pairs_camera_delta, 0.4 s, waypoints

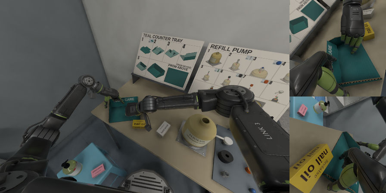R -68 109 631, 6 22 97, -99 12 3, 57, tips 15 -2 125, 11 95 125, 7 44 74, -10 41 66, -22 39 59. L -198 53 645, 0 76 65, -93 24 -28, 69, tips 15 12 123, 15 -102 125, 6 -43 74, -10 -40 66, -22 -39 60. Base. Head 8 45. Camera 1341, 0 -71 -71

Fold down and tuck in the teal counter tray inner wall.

R: position x=+2 y=+12 z=+6 rotation rx=-1.3 ry=+1.4 rz=-2.0 grip=-1 thumb thumb_x=+0 thumb_y=+0 thumb_z=+0 index index_x=+14 index_y=-2 index_z=+0 middle middle_x=+0 middle_y=+0 middle_z=+0 ring ring_x=+0 ring_y=+0 ring_z=+0 little little_x=+0 little_y=+0 little_z=-1 | L: position x=-4 y=-1 z=+8 rotation rx=-0.2 ry=-2.4 rz=-0.6 grip=+5 thumb thumb_x=+0 thumb_y=+0 thumb_z=+0 index index_x=-9 index_y=-14 index_z=-8 middle middle_x=+0 middle_y=+0 middle_z=-1 ring ring_x=+0 ring_y=+0 ring_z=+0 little little_x=+0 little_y=+0 little_z=+0 | base forward=+0 left=+0 turn_left=+0.0 | head pan=-0.2 tilt=+0.0
